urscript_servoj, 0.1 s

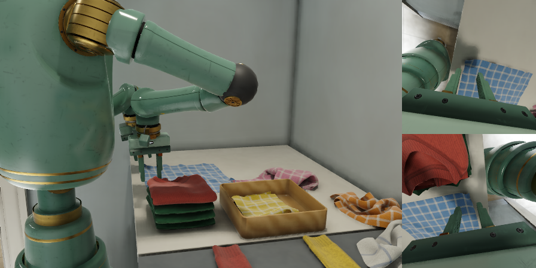R joints 72 30 -115 133 75 -94 72, 237 -101 859, 4 3 -100, -93 38 -3, 36. L joints 2 5 -36 124 51 -144 -21, 312 97 857, 19 3 -98, 91 -37 17, 36. Torso joints 380. Base. Camera -233 -977 1222, 58 78 -24, 81 -59 1
servoj([1.2599, 0.5249, -2.0054, 2.3202, 1.3173, -1.6465, 1.2620]) # right
rq_move(172) # right
servoj([0.0358, 0.0804, -0.6249, 2.1702, 0.8830, -2.5173, -0.3663]) # left
rq_move(171) # left
set_torso([0.380])
set_base([0.000, 0.000, 0.0000])

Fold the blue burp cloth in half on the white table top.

servoj([1.2378, 0.5246, -2.0110, 2.2958, 1.2895, -1.6315, 1.2444]) # right
servoj([0.0435, 0.0692, -0.6112, 2.1270, 0.9005, -2.5206, -0.3726]) # left
set_base([0.000, 0.000, -0.0001])
